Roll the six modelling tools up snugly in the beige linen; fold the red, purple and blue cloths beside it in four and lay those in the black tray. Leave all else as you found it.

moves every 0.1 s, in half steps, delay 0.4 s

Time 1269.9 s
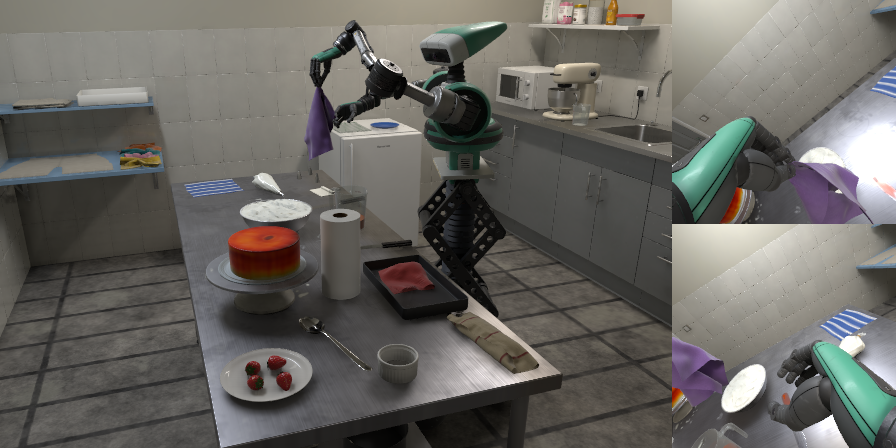C520 R506604859480542412402500522034t515522625i521571625m504571625r488572622l473574610e620570918 L483559792483599496596517521000t516460625i521448626m504454625r487453621l472451609e537548723

hold
hold
hold
hold
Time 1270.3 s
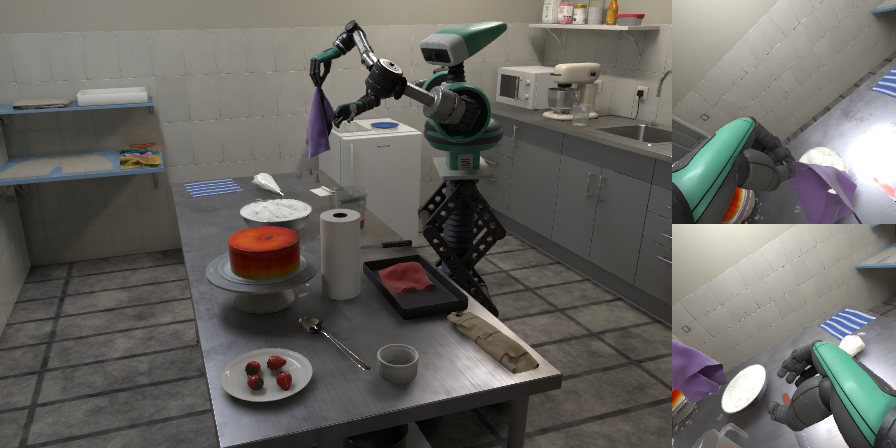C520 R506604859480542412402500522034t515522625i521571625m504571625r488572622l473574610e620569918 L483559792483599496596517522000t516460625i521448626m504454625r487453621l472451609e537548723

E490507
E465524
E434544
E411559
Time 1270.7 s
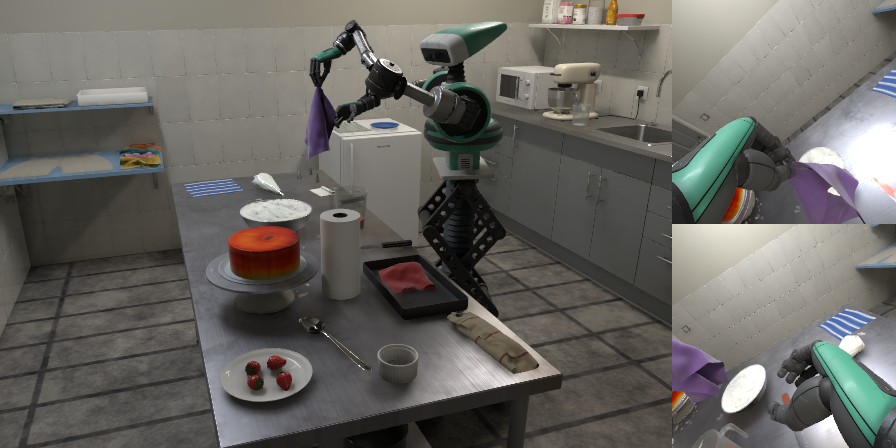C520 R506604859480542412402500522034t515522625i521571625m504571625r488572622l473574610e620569918 L483559792483599496596517522000t516460625i521448626m504454625r487453621l472451609e537548723

E410560
E431546
hold
hold
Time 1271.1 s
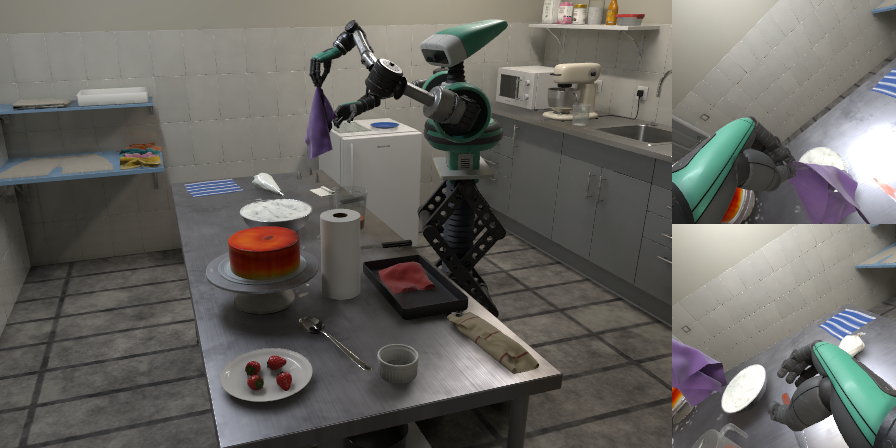C520 R506604859480542412402500522034t515522625i521571625m504571625r488572622l473574610e620569918 L483559792483599496596517522000t516460625i521448626m504454625r487453621l472451609e537548723

hold
hold
hold
hold
